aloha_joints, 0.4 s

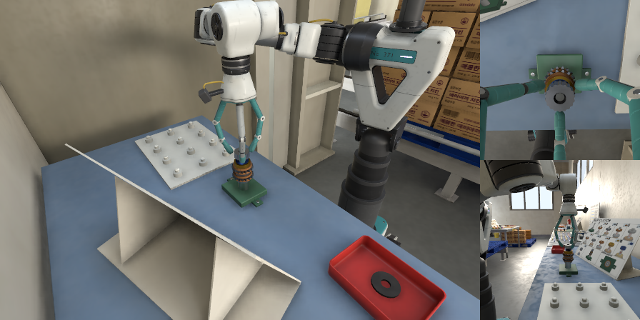R joints 111 50 -88 123 105 -96 -156, 508 -171 135, 0 0 -100, -65 -76 0, 47, tips 0 -30 200, 26 15 199, -26 15 199. Torso joints 276. Base. Camera 886 230 490, -56 -60 -57, -71 71 -6
[1.934, 0.879, -1.542, 2.150, 1.832, -1.674, -2.719, 0.27, 0.000, -0.030, 0.200, 0.026, 0.015, 0.199, -0.026, 0.015, 0.199, 0.276, 0.000, 0.000, 0.000]

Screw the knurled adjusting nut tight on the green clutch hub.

[1.929, 0.882, -1.536, 2.153, 1.831, -1.676, -2.777, 0.25, 0.000, -0.027, 0.200, 0.024, 0.014, 0.199, -0.024, 0.014, 0.199, 0.276, 0.000, 0.000, 0.000]
